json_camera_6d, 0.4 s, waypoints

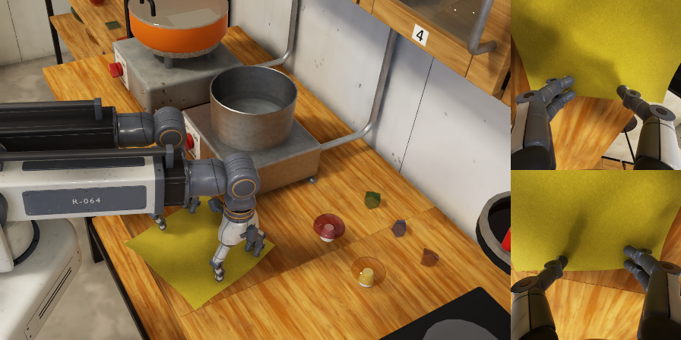R -39 192 1215, -5 74 67, 67 -47 57, 82, tips 0 -50 145, 12 47 147, -12 50 146. L -178 100 1294, -4 74 67, -67 48 -57, 61, tips 0 40 145, 12 -38 147, -12 -38 146. Camera 967, 6 -75 -66
{"right": {"position": [-0.039, 0.192, 1.215], "rotation": [-0.737, -0.480, 0.476, 0.675, -0.469, 0.570], "gripper": 0.082, "thumb": [0.000, -0.050, 0.145], "index": [0.012, 0.047, 0.147], "middle": [-0.012, 0.050, 0.146]}, "left": {"position": [-0.178, 0.100, 1.294], "rotation": [0.741, 0.472, -0.478, -0.670, 0.476, -0.569], "gripper": 0.061, "thumb": [0.000, 0.040, 0.145], "index": [0.012, -0.038, 0.147], "middle": [-0.012, -0.038, 0.146]}}

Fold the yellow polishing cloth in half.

{"right": {"position": [-0.039, 0.187, 1.211], "rotation": [-0.732, -0.483, 0.481, 0.680, -0.466, 0.566], "gripper": 0.046, "thumb": [0.000, -0.025, 0.142], "index": [0.012, 0.030, 0.146], "middle": [-0.012, 0.030, 0.146]}, "left": {"position": [-0.178, 0.100, 1.294], "rotation": [0.737, 0.473, -0.482, -0.674, 0.470, -0.569], "gripper": 0.061, "thumb": [0.000, 0.040, 0.145], "index": [0.012, -0.040, 0.146], "middle": [-0.012, -0.040, 0.146]}}
